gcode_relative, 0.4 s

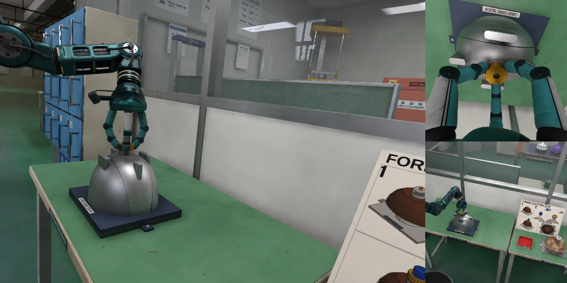R 563 23 175, -1 0 -100, -3 100 0, 32, tips 0 -24 151, 21 12 152, -21 12 151. Base. Camera 559 -705 334, 31 93 -18, 95 -30 11

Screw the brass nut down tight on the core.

G91 G1 X-0.2 Y0.2 Z-0.5 A-0.1 B-0.2 C-7.8 S16.8
